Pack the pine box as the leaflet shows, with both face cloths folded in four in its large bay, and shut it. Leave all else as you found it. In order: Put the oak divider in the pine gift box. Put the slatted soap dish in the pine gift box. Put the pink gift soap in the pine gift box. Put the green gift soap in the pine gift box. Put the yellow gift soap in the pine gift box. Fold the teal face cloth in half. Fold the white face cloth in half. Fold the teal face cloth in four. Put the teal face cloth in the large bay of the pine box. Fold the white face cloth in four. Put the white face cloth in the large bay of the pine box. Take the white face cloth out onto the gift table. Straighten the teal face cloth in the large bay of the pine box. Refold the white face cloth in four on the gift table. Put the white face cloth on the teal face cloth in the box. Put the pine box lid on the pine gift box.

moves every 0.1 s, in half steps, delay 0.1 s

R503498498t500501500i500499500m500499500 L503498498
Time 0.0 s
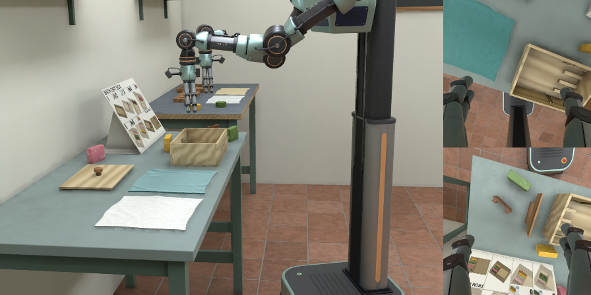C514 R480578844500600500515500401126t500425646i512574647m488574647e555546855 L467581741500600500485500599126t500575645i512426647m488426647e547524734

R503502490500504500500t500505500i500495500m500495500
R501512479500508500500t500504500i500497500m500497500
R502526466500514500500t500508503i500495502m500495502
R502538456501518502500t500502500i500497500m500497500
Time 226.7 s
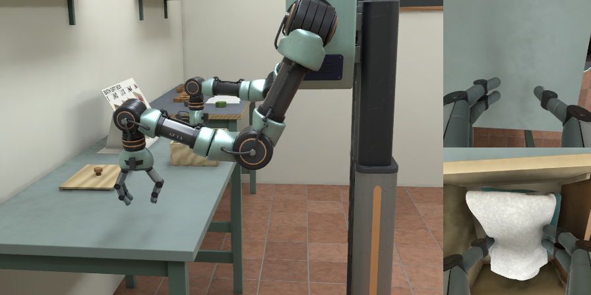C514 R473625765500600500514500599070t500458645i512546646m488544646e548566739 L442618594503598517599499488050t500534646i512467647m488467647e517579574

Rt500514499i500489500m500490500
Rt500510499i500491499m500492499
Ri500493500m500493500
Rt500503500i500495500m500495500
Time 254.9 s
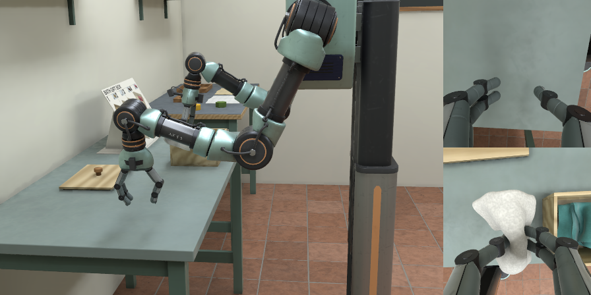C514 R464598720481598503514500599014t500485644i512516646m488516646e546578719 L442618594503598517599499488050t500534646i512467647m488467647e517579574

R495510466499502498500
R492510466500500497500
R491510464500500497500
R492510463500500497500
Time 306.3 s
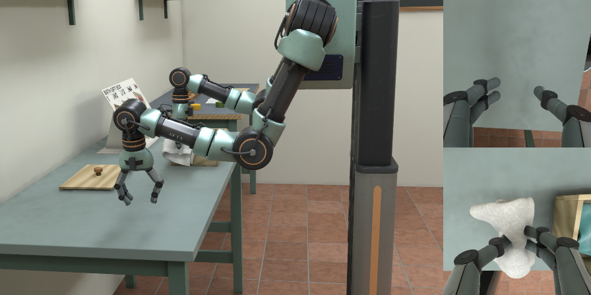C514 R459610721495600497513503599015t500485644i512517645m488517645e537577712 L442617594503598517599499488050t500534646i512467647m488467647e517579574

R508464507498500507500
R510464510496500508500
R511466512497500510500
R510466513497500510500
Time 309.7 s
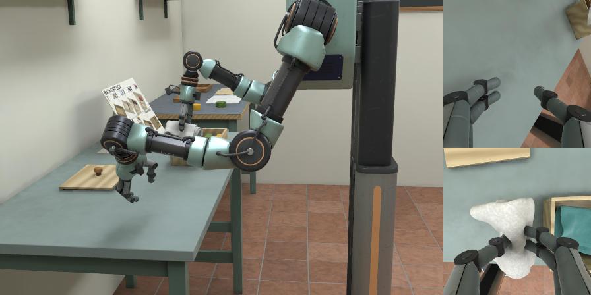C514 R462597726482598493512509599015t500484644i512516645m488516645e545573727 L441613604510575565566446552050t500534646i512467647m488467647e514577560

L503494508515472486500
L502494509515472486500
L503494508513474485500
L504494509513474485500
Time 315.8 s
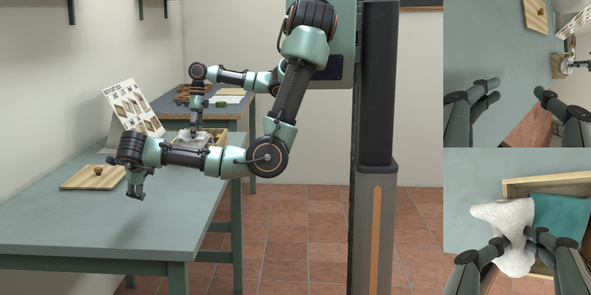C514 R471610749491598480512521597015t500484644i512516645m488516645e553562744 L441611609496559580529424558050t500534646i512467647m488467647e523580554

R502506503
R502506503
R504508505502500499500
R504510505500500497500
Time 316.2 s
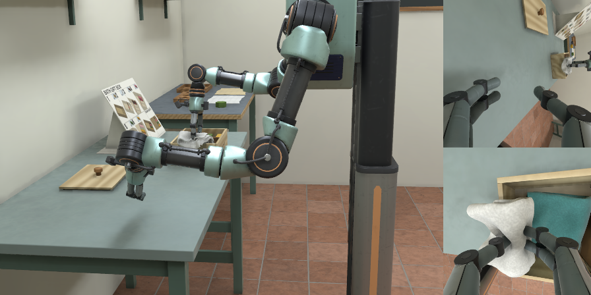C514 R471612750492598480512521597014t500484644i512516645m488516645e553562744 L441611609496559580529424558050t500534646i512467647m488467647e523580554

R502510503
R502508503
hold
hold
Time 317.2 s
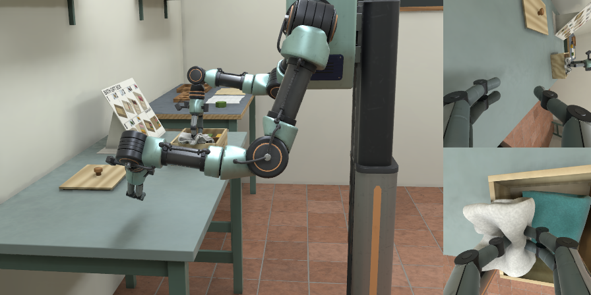C514 R471614752494598481513520597014t500485644i512516645m488516645e552563743 L441611609496559580529424558050t500534646i512467647m488467647e523580554

R503504508506500498500m500486495
R503502508506500498500
R503500508506500498500i500486495
R504502509507500500500
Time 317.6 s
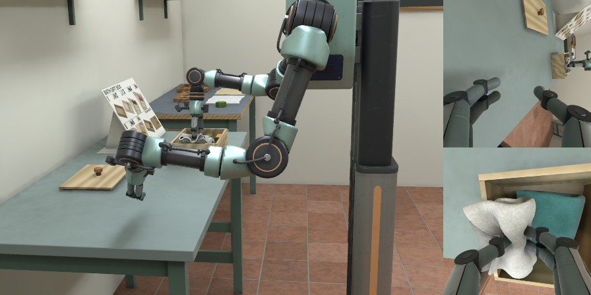C514 R472615755496599485513516598014t500485644i512516645m488516645e551563742 L441611609496559580529424558050t500534646i512467647m488467647e523580554

R504502509507500500500t500518492
R503502508506500498500
R502502506506500498500
R502504506506502498500
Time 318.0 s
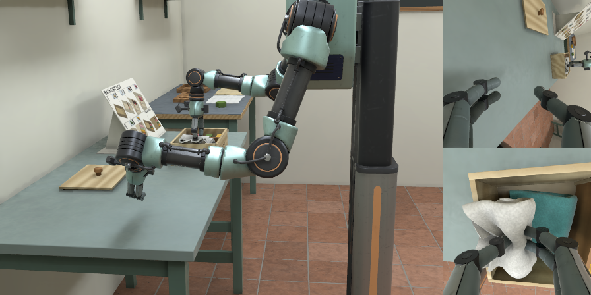C514 R472616757497599489513511599014t500485644i512516646m488516646e551564742 L441611609496559580529424558050t500534646i512467647m488467647e523580554

R503506508506502498500
R503506508509500498500
R502506506509500498500
R502506506507500500500
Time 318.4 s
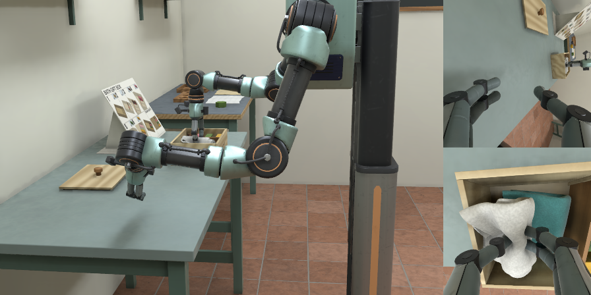C514 R472618759498600495514505599014t500486644i512516646m488517646e550565741 L441611609496559580529424558050t500534646i512467647m488467647e523580554

R502506506507500500500
R504506505508500497500
R504504505508500497500
R502504506509500498500i500485494
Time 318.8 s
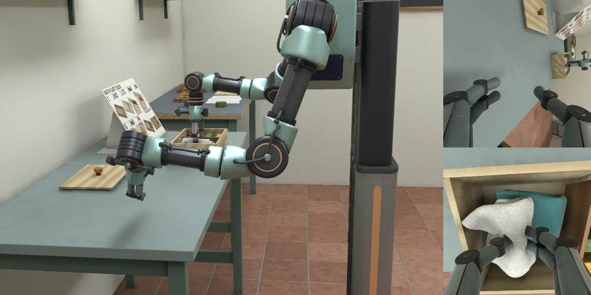C514 R473620760500600500514500599014t500486644i512517646m488517646e549566739 L441611609496559580529424558050t500534646i512467647m488467647e523580554

R502504506510500500500
R503504508510500500500
R503504508509500498500
R503504508510500497500t500517492
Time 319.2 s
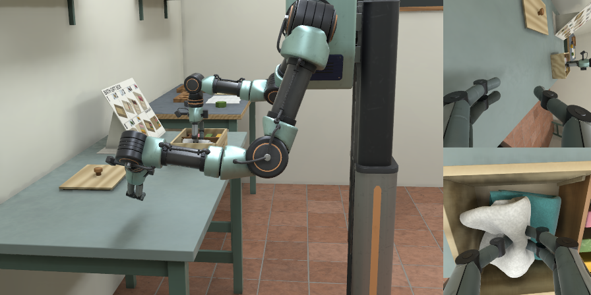C514 R473621762501600506514494599014t500486644i512517646m488517646e549567738 L441611609496559580529424558050t500534646i512467647m488467647e523580554

R503504508510500497500
R504504505512500499500
R503504508512500499500
R503504508512500499500
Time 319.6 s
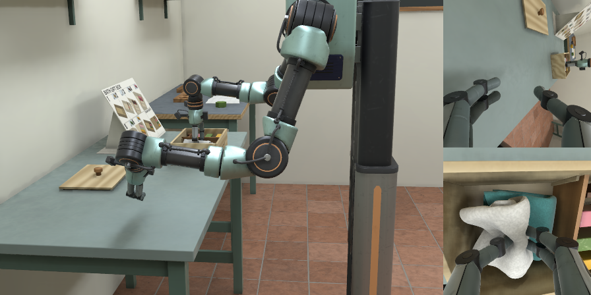C514 R473623764502599514514486598013t500487643i512517646m488517646e549568736 L441611609496559580529424558050t500534646i512467647m488467647e523580554

R503504508510500500500
R505502506509500498500
R504500505507500500500m500484494
R502500503
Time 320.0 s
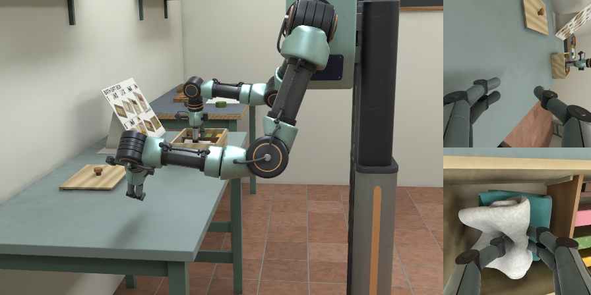C514 R473623766503598520514480597013t500487643i512517646m488517646e549569734 L441611609496559580529424558050t500534646i512467647m488467647e523580554

hold
hold
hold
hold
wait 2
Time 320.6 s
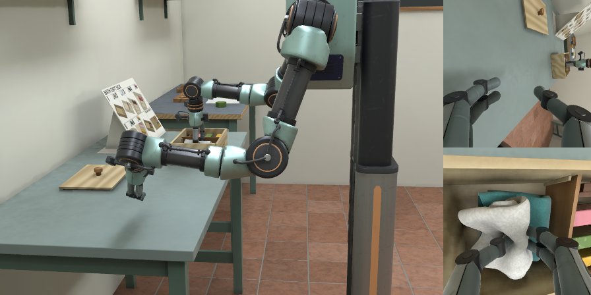C514 R473623766503598521514479597013t500487643i512517646m488517646e549570734 L441611609496559580529424558050t500534646i512467647m488467647e523580554

hold
Rt500513495i500486495m500487495
R502498503502500499500t500511496i500489496m500489496
R504498505t500510496
R502496506503500500500t500504499i500493498m500494498
R503496508504500499500t500493501i500502499m500503499
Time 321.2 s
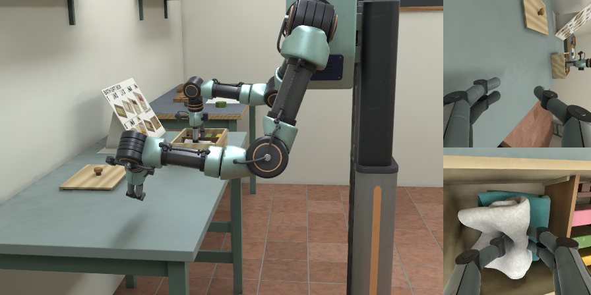C514 R474623767503598521514478597014t500487643i512518647m488518647e549569734 L441611609496559580529424558050t500534646i512467647m488467647e523580554

R503498508506500498500t500489502i500506500m500506500
R504498505507500500500t500490502i500506500m500506500
R504498505507500500500t500489501i500508500m500508500
R502498503504500499500t500489501i500507500
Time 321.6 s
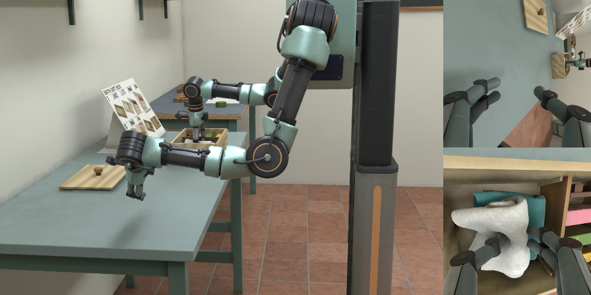C514 R474623768504597525513475596028t500477645i512523647m488523646e549570734 L441611609496559580529424558050t500534646i512467647m488467647e523580554

R502498503504500499500t500489500m500505500
R502498503507500500500t500490500i500505500m500505500
R503498500507500500500t500492500i500503500
R503496500507500500500t500492500i500504500m500505500
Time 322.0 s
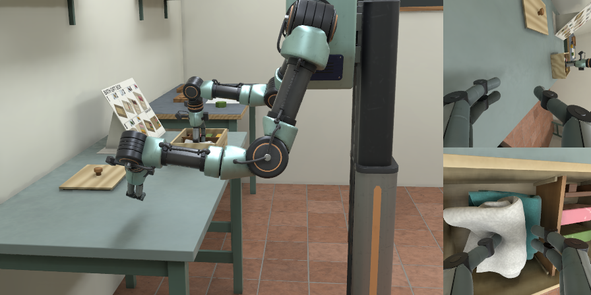C514 R474622770504596529513471595046t500466645i512529647m488529646e549570733 L441611609496559580529424558050t500534646i512467647m488467647e523580554

R501496502
R502496503504500499500t500494500i500504500m500503500
R502496503504500499500t500497500m500502500
R503496500504500499500
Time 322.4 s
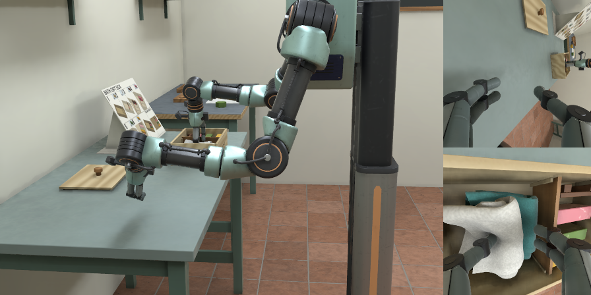C514 R474622770505594533513467594056t500460645i512533647m488533646e549571733 L441611609496559580529424558050t500534646i512467647m488467647e523580554

Rt500500501
Rt500501500
Rt500502500
Rt500503500
Rt500503500
Rt500503500
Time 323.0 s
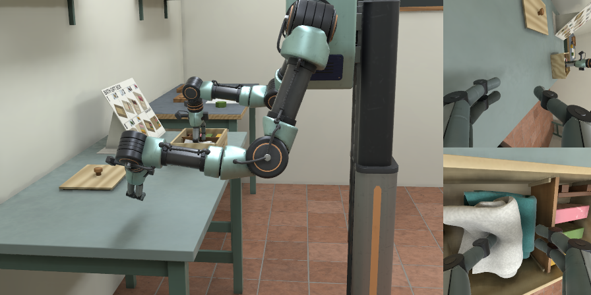C514 R474621770505594534513465593057t500461645i512535647m488534646e549571732 L441611609496559580529424558050t500534646i512467647m488467647e523580554

Rt500503500
hold
Rt500503500
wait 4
R502500499498500501500
hold
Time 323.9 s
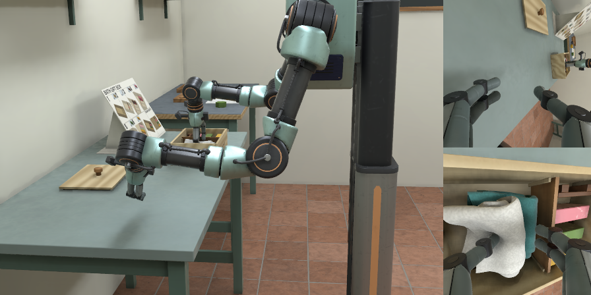C514 R474622770505594534513466593053t500465645i512535647m488534646e549571732 L441611609496559580529424558050t500534646i512467647m488467647e523580554

R502500499496500501500
R500500500491500502500t500500501
R500502500491500502500i500499500
R502502499491500502500
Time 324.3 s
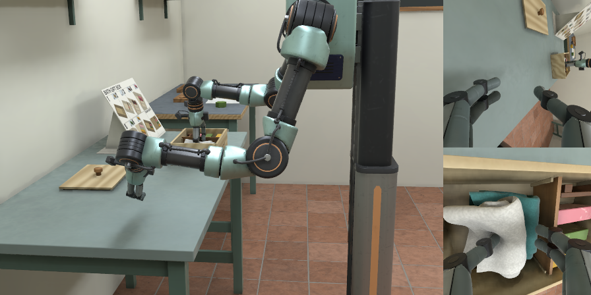C514 R474622770505595530513470594053t500465646i512535647m488534646e549570733 L441611609496559580529424558050t500534646i512467647m488467647e523580554

R502500499491500502500m500499500
R500500497491500502500
R500502497491502502500t500500499i500499500
R502502499491502502500
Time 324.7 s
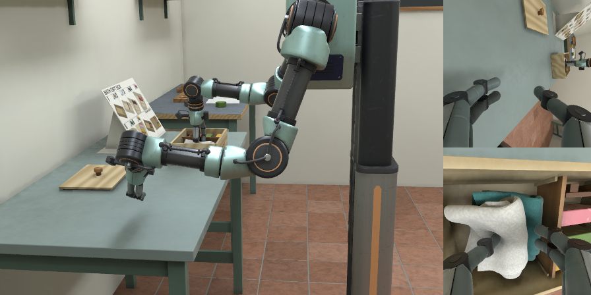C514 R474623770504597523514477596051t500466646i512534647m488534646e549569735 L441611609496559580529424558050t500534646i512467647m488467647e523580554

R502500499490500503500t500503499i500498499m500499500
R502500496490500503500t500506499i500496499m500496499
R504502495491500502500t500500501i500499500m500499500
R502502493491500502500t500506499i500494499m500494499
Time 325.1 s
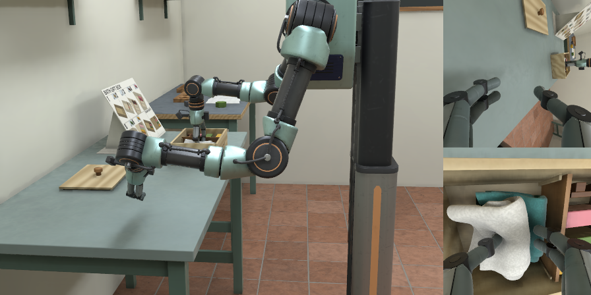C514 R474623769502599516515484598045t500470645i512532646m488532646e549567737 L441611609496559580529424558050t500534646i512467647m488467647e523580554

R500500493493500500500t500502501i500497501m500498501
R498500491496500501500t500504500i500490500m500490500
R500500490t500509501i500489501m500489501
R502502489498500501500t500511500i500488500m500488500
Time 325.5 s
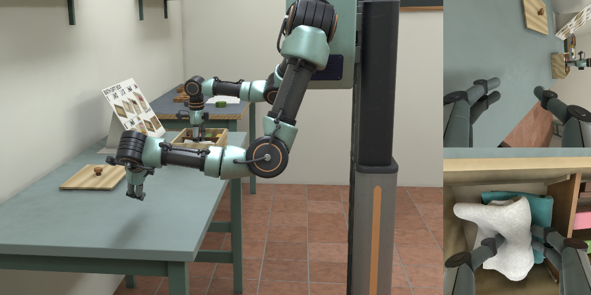C514 R473624768502599511514489598036t500473645i512526647m488526646e549567738 L441611609496559580529424558050t500534646i512467647m488467647e523580554

R502500489t500504500i500495500m500495500
Rt500506500i500494500m500494500
Rt500501500i500493500m500494500
Ri500493499
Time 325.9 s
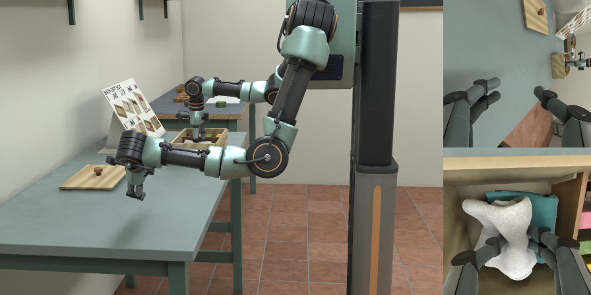C514 R473624766501599511515489598024t500479646i512520648m488520647e549567737 L441611609496559580529424558050t500534646i512467647m488467647e523580554

Rt500501499i500492499m500492499
Ri500492499m500492499
Ri500492499m500492499
Rt500503499i500492499m500492499
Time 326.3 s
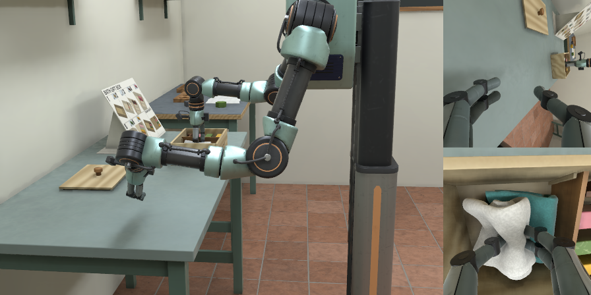C514 R473624766501599511515489598022t500476646i512515648m488516648e549567737 L441611609496559580529424558050t500534646i512467647m488467647e523580554

Rt500503499i500491499m500492499
Rt500503499i500496498m500491498
Rt500503499i500497498m500491498
Rt500508498i500492497m500493497
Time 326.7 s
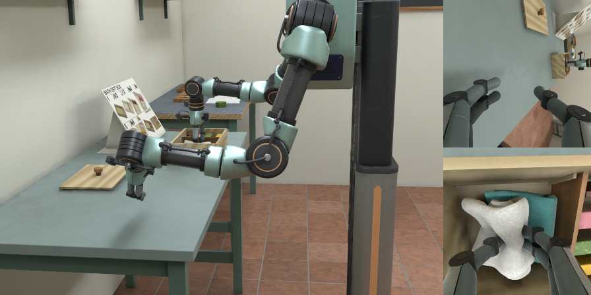C514 R473624766501599511515489598021t500474647i512512648m488512648e549567737 L441611609496559580529424558050t500534646i512467647m488467647e523580554

Rt500516495i500485495m500488495
Rt500524491i500480492m500482491
Rt500525490i500480491m500481491
hold
hold
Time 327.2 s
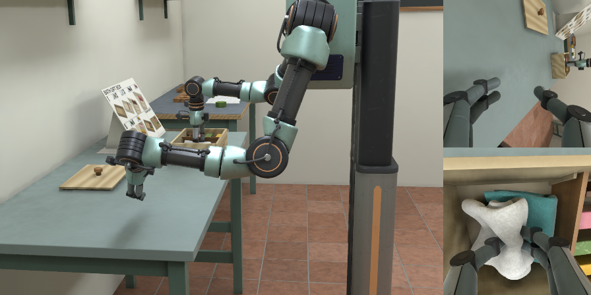C514 R473624766501599511515489598015t500478646i512509647m488509647e549567737 L441611609496559580529424558050t500534646i512467647m488467647e523580554

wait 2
R500490497497500500500
R501480494
R499472496496500501500
R499466496496500501500
R501464494497500502500
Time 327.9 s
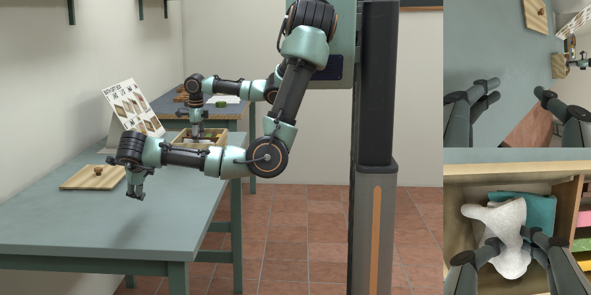C514 R473621765501600508515492599014t500478646i512509647m488509647e549566738 L441611609496559580529424558050t500534646i512467647m488467647e523580554

R500464493497500502500
R502464493497500502500
R501462492496500505500
R500464490498500507500
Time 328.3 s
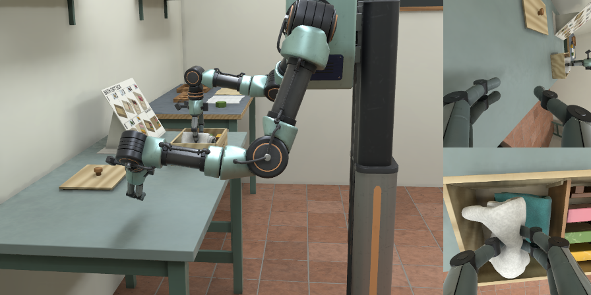C514 R473613764500600506515494599014t500478646i512509647m488509647e550564741 L441611609496559580529424558050t500534646i512467647m488467647e523580554

R500462490498500507500
R499462488496500505500
R499462488496500505500
R497464487498498507500
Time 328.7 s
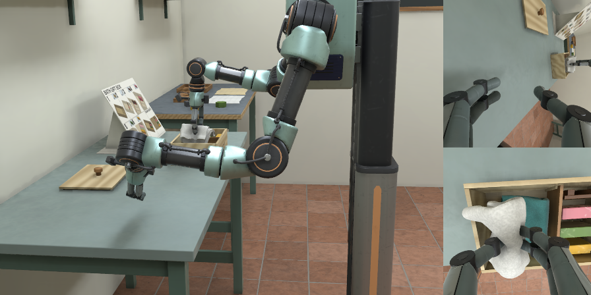C514 R472606762495600504515496599014t500478646i512509647m488509647e552561745 L441611609496559580529424558050t500534646i512467647m488467647e523580554

R498466484498498507500
R498468481496500505500
R499472483496500505500
R497476487
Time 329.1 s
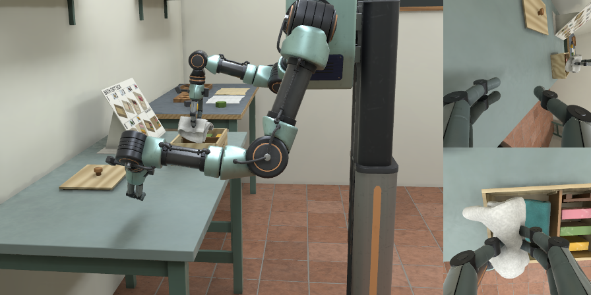C514 R471599759491600503514499599014t500477646i512508647m488509647e554558748 L441611609496559580529424558050t500534646i512467647m488467647e523580554

R497482490500500503500
R500488493500500503500
hold
hold
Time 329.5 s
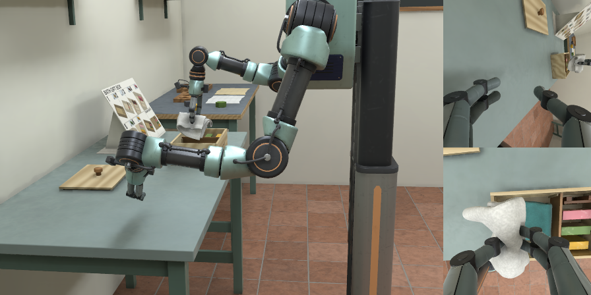C514 R470595757488599502514500599014t500477646i512508647m488508647e554557749 L441611609496559580529424558050t500534646i512467647m488467647e523580554

R502498499
hold
hold
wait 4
R500494493
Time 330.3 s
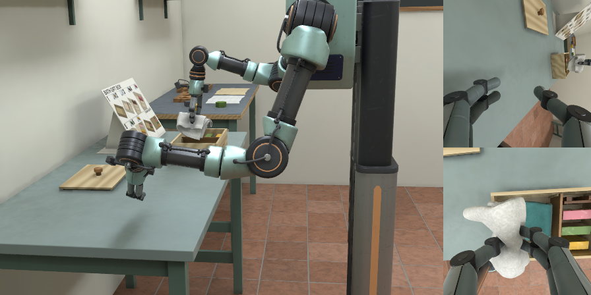C514 R470595757488599502514500599014t500477646i512508647m488508647e554557749 L441611609496559580529424558050t500534646i512467647m488467647e523580554

R496492485500500503500
R492488476501500504500
R491486469502500506500
R489486466500500507500
